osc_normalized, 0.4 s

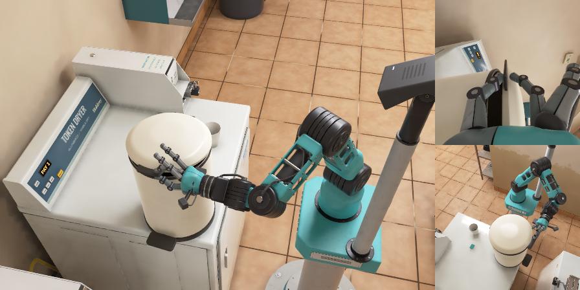R 538 293 383, 100 -10 -1, 0 -12 99, 8, tips 0 -13 122, 19 86 108, 0 10 123, -19 86 108. Camera 186 970 1311, 18 -65 -74, -97 -24 -3

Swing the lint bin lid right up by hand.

[-0.001, -0.073, 0.290, 0.308, -0.037, -0.002, 0.91, 0.000, 0.008, -0.004, 0.000, 0.000, 0.000, 0.000, 0.000, 0.000, 0.000, 0.000, 0.000]
